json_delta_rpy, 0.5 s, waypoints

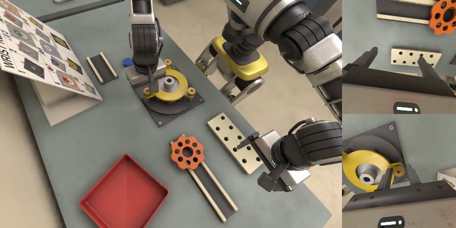R 434 71 85, 1 0 -100, 100 7 1, 40. L 269 435 116, 0 0 -100, 0 -100 0, 110. Base. Camera 547 384 566, -27 -37 -89, -89 45 8

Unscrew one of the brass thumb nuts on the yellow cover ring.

{"right": {"position": {"x": -0.1, "y": 0.0, "z": -0.1}, "rotation": {"roll": 0.0, "pitch": 0.0, "yaw": 41.0}, "grip": 0.00}, "base": {"forward": -0.1, "left": 0.0, "turn_left": 0.0}}
